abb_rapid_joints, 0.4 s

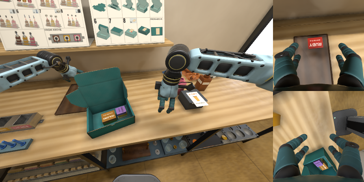R joints 116 42 -100 113 110 -90 -103, 407 -127 159, -1 -1 -100, -99 14 0, 57, tips 19 -36 131, 19 36 131, -19 36 131, -19 -36 131. L joints 110 56 -114 74 -90 56 -67, 661 407 129, 54 5 -84, 7 -100 -1, 103, tips 19 59 131, 19 -60 131, -19 -59 131, -19 59 131. Torso joints 571. Base. Head 0 43. Camera 137 1 496, 73 0 -68, 0 -100 0
T_ROB_R: MoveAbsJ [115.9,42.5,-100.0,113.0,110.5,-90.2,-103.0], vmax, fine, tool0;
T_ROB_R: g_MoveTo 56.7;
T_ROB_R: Set_thumb [18.5,-36.4,131.1];
T_ROB_R: Set_index [18.6,36.5,131.2];
T_ROB_R: Set_middle [-18.6,36.4,131.0];
T_ROB_R: Set_ring [-18.6,-36.5,131.0];
T_ROB_L: MoveAbsJ [110.1,55.9,-114.0,73.7,-90.3,55.6,-66.7], vmax, fine, tool0;
T_ROB_L: g_MoveTo 102.8;
T_ROB_L: Set_thumb [18.6,59.4,131.3];
T_ROB_L: Set_index [18.6,-59.5,131.4];
T_ROB_L: Set_middle [-18.6,-59.5,131.3];
T_ROB_L: Set_ring [-18.6,59.4,131.2];
Set_torso [570.6];
Set_base [0.0,0.0,0.0];
Set_head [-0.1,43.0];

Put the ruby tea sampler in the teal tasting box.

T_ROB_R: MoveAbsJ [116.0,42.5,-100.0,113.1,110.5,-90.2,-102.9], vmax, fine, tool0;
T_ROB_R: g_MoveTo 56.5;
T_ROB_R: Set_thumb [18.5,-36.5,131.2];
T_ROB_R: Set_index [18.6,36.5,131.3];
T_ROB_R: Set_middle [-18.6,35.9,131.1];
T_ROB_R: Set_ring [-18.6,-36.0,131.2];
T_ROB_L: MoveAbsJ [102.6,49.4,-114.5,62.8,-92.2,47.7,-62.1], vmax, fine, tool0;
T_ROB_L: g_MoveTo 102.7;
T_ROB_L: Set_thumb [18.6,59.5,131.3];
T_ROB_L: Set_index [18.6,-60.1,131.1];
T_ROB_L: Set_middle [-18.6,-59.7,131.2];
T_ROB_L: Set_ring [-18.6,59.7,131.1];
